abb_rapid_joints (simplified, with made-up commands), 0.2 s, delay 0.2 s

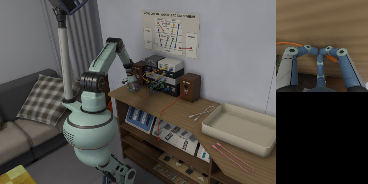R joints -27 58 74 -16 45 -17, 526 244 3, 3 -14 -99, 57 82 -10, 5, tips 0 -19 133, 5 -2 136, -8 -2 136. Torso joints 277. Base. Camera -714 -1109 923, 61 65 -45, 70 -71 -7
MoveAbsJ [-26.8,58.0,73.8,-16.4,44.7,-17.0], v10, fine, tool0;
g_MoveTo 5.4;
Set_thumb [0.0,-19.0,132.5];
Set_index [4.6,-1.7,136.2];
Set_middle [-8.0,-1.5,135.9];
Set_torso [276.8];
Set_base [0.0,0.0,0.0];

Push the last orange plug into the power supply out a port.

MoveAbsJ [-29.4,57.1,76.6,-18.4,42.2,-22.6], v60, fine, tool0;
g_MoveTo 4.1;
Set_thumb [0.0,-19.1,132.5];
Set_index [-3.7,-1.7,132.8];
Set_middle [6.4,-3.3,126.6];
